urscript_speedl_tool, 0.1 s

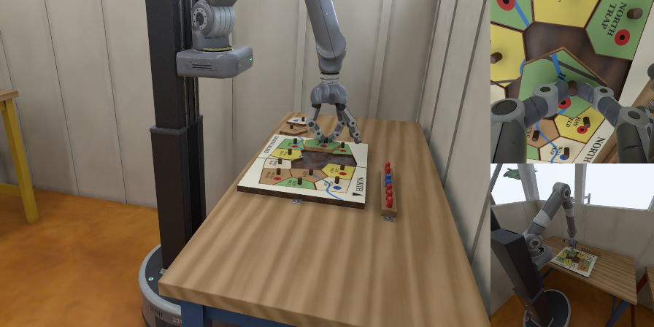R 269 424 1234, 3 100 0, 100 -3 0, 7, tips 0 -16 176, 30 96 176, 0 14 178, -30 95 176. Base. Camera 517, 0 39 92, 100 -1 0

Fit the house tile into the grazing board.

speedl(in_tool([-0.133, -0.142, 0.048, -0.02, 0.02, -0.53]), a=5)
rq_move(255)
set_thumb([0.000, 0.000, 0.000])
set_index([0.000, 0.000, 0.000])
set_middle([0.000, 0.000, 0.000])
set_ring([0.000, 0.000, 0.000])
set_base([0.000, 0.000, 0.00])
